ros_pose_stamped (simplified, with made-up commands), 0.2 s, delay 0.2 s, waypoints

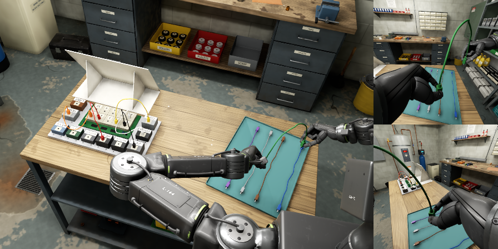R 569 -21 330, -33 58 -74, 87 50 0, 2, tips 12 29 104, 13 49 105, 6 38 55, -8 35 49, -19 35 44. L 446 122 329, 12 -66 -74, -98 -18 0, 1, tips 13 -30 104, 13 -50 105, 5 -37 54, -8 -36 48, -19 -35 43. Base. Camera -232 295 1214, 67 9 -74, 18 -98 5
right_pose: {position: {x: 0.5689, y: -0.0206, z: 0.3295}, orientation: {x: -0.467, y: -0.809, z: -0.178, w: 0.310}}
right_gripper: {position: 0.0020}
right_thumb: {thumb_x: 0.0125, thumb_y: 0.0287, thumb_z: 0.1041}
right_index: {index_x: 0.0133, index_y: 0.0491, index_z: 0.1053}
right_middle: {middle_x: 0.0057, middle_y: 0.0376, middle_z: 0.0547}
right_ring: {ring_x: -0.0081, ring_y: 0.0351, ring_z: 0.0488}
right_little: {little_x: -0.0186, little_y: 0.0348, little_z: 0.0438}
left_pose: {position: {x: 0.4459, y: 0.1222, z: 0.3290}, orientation: {x: 0.715, y: -0.598, z: 0.276, w: 0.234}}
left_gripper: {position: 0.0010}
left_thumb: {thumb_x: 0.0129, thumb_y: -0.0301, thumb_z: 0.1037}
left_index: {index_x: 0.0131, index_y: -0.0503, index_z: 0.1054}
left_middle: {middle_x: 0.0054, middle_y: -0.0369, middle_z: 0.0538}
left_ring: {ring_x: -0.0084, ring_y: -0.0357, ring_z: 0.0480}
left_little: {little_x: -0.0186, little_y: -0.0350, little_z: 0.0433}
base: {forward: 0.0000, left: 0.0000, turn_left: 0.000}

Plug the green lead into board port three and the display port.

right_pose: {position: {x: 0.5686, y: -0.0210, z: 0.3297}, orientation: {x: -0.469, y: -0.808, z: -0.178, w: 0.310}}
right_gripper: {position: 0.0000}
right_thumb: {thumb_x: 0.0132, thumb_y: 0.0338, thumb_z: 0.1031}
right_index: {index_x: 0.0136, index_y: 0.0435, index_z: 0.1041}
right_middle: {middle_x: 0.0055, middle_y: 0.0373, middle_z: 0.0534}
right_ring: {ring_x: -0.0082, ring_y: 0.0351, ring_z: 0.0490}
right_little: {little_x: -0.0180, little_y: 0.0348, little_z: 0.0432}
left_pose: {position: {x: 0.4456, y: 0.1217, z: 0.3292}, orientation: {x: 0.715, y: -0.598, z: 0.276, w: 0.233}}
left_gripper: {position: 0.0008}
left_thumb: {thumb_x: 0.0136, thumb_y: -0.0360, thumb_z: 0.1018}
left_index: {index_x: 0.0140, index_y: -0.0442, index_z: 0.1035}
left_middle: {middle_x: 0.0052, middle_y: -0.0379, middle_z: 0.0532}
left_ring: {ring_x: -0.0090, ring_y: -0.0354, ring_z: 0.0472}
left_little: {little_x: -0.0181, little_y: -0.0350, little_z: 0.0429}
base: {forward: 0.0101, left: 0.0536, turn_left: -0.103}
